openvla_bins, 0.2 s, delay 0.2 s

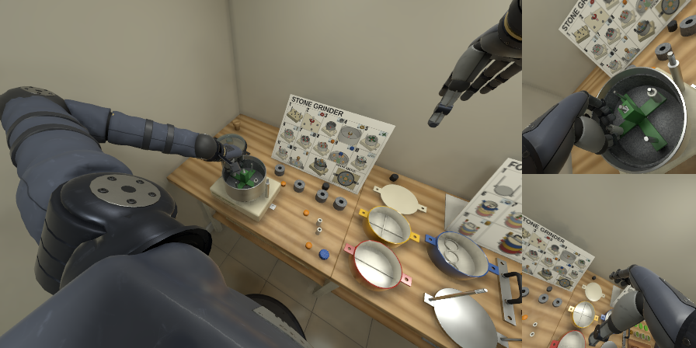R 319 -122 342, 0 62 78, 64 -60 48, 96, tips 15 -12 123, 21 106 124, 4 106 125, -13 107 122, -28 104 102. L -103 -20 752, -9 58 81, -60 62 -50, 20, tips 15 -29 125, 23 -64 125, 6 -64 126, -10 -41 66, -21 -38 59. Base. Head 40 52. Camera 709, 0 -62 -78

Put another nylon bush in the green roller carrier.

128 128 128 128 128 128 255 128 128 128 128 128 128 128 128 128 128 128 128 128 128 128 129 116 113 123 137 127 77 128 128 128 128 128 128 128 128 128 128 128 128 128 128 128 128 128 128 128 128
